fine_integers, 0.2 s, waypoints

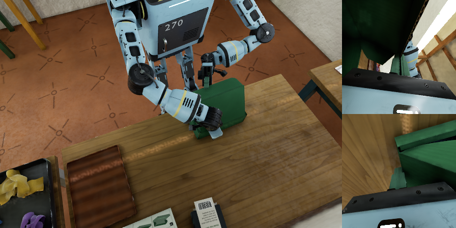R 559 -91 76, -7 22 -97, -99 8 9, 0. L 402 -45 208, 79 -57 23, -26 3 97, 2. Base. Camera 846 -425 999, -44 19 -88, 45 89 -3
55888,-9070,7555,-20446,22350,3176,0,40194,-4524,20777,12868,5527,8994,176,0,0,0

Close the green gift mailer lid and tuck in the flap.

55944,-8987,7454,-20448,22368,3303,0,41101,-4528,19221,11210,3604,10476,1676,-1,14,0
